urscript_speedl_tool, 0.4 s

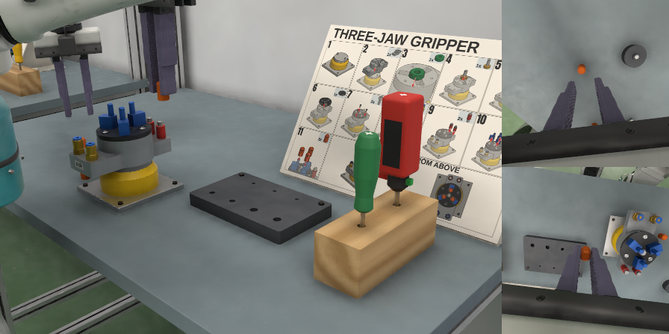R -140 196 842, 0 100 -1, -70 1 72, 17. L -375 317 1160, 1 100 1, 97 -2 25, 33. Base. Camera 414, -1 37 93, 100 3 0

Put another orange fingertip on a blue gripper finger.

speedl(in_tool([-0.027, 0.118, -0.010, 0.00, 0.00, 0.00]), a=5) # right
rq_move(254) # right
speedl(in_tool([0.030, -0.010, 0.078, 0.01, 0.01, 0.01]), a=5) # left
rq_move(189) # left
set_base([0.000, 0.000, 0.000])
